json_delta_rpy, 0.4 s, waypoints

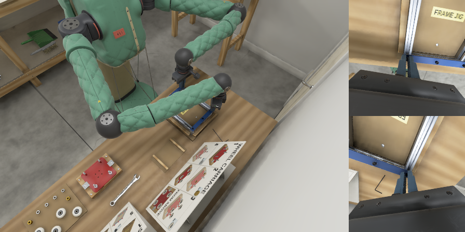R 798 15 69, 0 0 -100, -57 82 0, 7. L 578 16 69, 0 0 -100, -10 -100 0, 7. Base. Camera 1018 -549 974, -32 37 -87, 74 67 2

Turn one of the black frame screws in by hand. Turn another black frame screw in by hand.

{"right": {"position": {"x": 0.3, "y": -0.5, "z": -0.1}, "rotation": {"roll": 0.1, "pitch": -0.1, "yaw": -39.4}}, "left": {"position": {"x": -0.2, "y": 0.7, "z": -0.4}, "rotation": {"roll": -0.1, "pitch": 0.1, "yaw": -32.4}, "grip": 0.04}}
